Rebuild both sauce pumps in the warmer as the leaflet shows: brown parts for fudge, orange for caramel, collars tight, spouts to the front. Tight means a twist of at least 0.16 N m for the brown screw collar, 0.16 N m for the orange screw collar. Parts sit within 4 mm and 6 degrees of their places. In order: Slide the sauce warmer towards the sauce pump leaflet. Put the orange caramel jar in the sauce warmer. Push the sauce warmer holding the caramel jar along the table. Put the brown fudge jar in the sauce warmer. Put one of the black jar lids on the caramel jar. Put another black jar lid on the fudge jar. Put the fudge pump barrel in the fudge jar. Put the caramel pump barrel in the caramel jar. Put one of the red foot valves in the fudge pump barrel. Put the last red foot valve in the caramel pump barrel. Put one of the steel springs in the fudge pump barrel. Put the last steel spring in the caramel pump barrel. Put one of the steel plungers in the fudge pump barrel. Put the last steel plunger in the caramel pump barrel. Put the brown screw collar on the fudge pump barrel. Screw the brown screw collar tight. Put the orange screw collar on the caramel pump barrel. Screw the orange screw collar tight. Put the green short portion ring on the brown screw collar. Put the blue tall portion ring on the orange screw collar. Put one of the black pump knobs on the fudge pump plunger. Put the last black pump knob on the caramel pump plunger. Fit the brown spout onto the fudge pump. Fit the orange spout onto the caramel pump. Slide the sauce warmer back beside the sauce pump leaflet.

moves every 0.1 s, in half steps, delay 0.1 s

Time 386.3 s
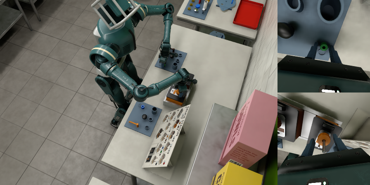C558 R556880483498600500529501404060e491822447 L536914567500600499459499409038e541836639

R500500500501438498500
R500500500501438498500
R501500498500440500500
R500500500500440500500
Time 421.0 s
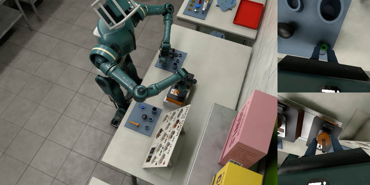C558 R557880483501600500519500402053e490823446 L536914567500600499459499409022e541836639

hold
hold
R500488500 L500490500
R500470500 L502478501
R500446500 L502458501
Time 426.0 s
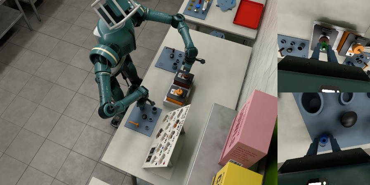C558 R494913471499600499461499408038e441833424 L572871518501600500459500409022e555819591

L500510500
L500510500
L500510500
L500512500
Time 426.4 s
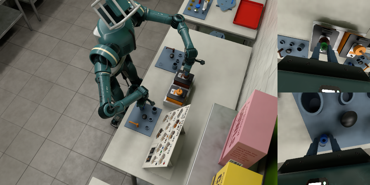C558 R493913472499600499461499408038e441833424 L572873518501600500459500409022e555820591

L500512500
L500512500
L500512500
L500512500
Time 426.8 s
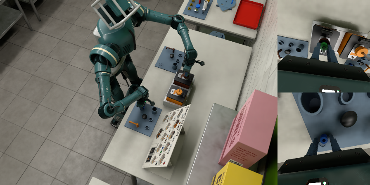C558 R493913472499600499461499408038e441833424 L572876518501600500459500409022e555821591

L500508500
L500504500
L500500500
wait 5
R500500500500500500462 L500500500500500500514
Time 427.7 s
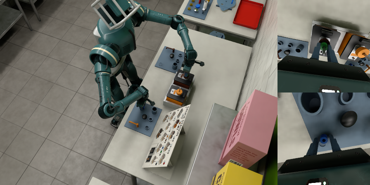C558 R493913472499600499461499408038e441833424 L572877518501600500459500409022e554822591

hold
hold
hold
hold
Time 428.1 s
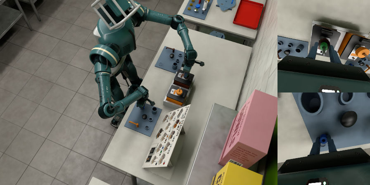C558 R493913472499600499461499408023e441833424 L572877518501600500459500409036e554822591

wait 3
R500488500 L500488500
R500472500 L500472500
R501448498 L499448502
R504426500 L496430507500500500514
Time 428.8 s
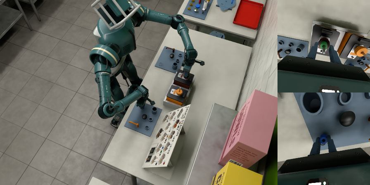C558 R493909471499600499461499408023e440830423 L572872518501600500459500409036e555819591

R512420504 L491438531
R521422506 L482458558
R529424508 L479484577
R537424507 L478506583501498503500
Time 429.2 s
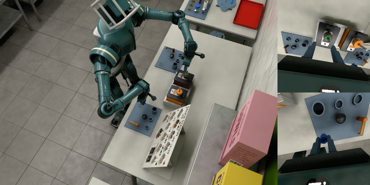C558 R497891472499600499461499408023e443825422 L569861527502600499459500409050e556815603

R539426507e540474500 L478520583
R541428507 L479526581
R543428508 L478534579
R545432509 L480542575
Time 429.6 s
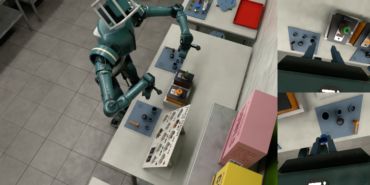C558 R506875474499600499461499408023e452820422 L564865545501600499460500408050e553818621

R555442510 L480550571
R568450512 L479554568
R575466516 L480556566
R579478517 L479556568
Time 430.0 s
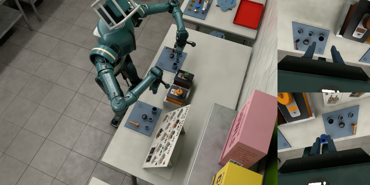C558 R519862476499600499461499408023e466816427 L560876560500600499460500408050e547822636

R581484517 L481554569
R582486515 L481554569
R583492513 L482554567
R583500513 L484556563
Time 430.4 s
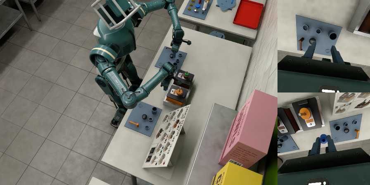C558 R537859480498600499461499408023e480815435 L555888576500600500460500408050e538823650

R580508514 L486562549
R574512513 L487566534
R554512509 L493552519e493504505
R536510505 L495534509
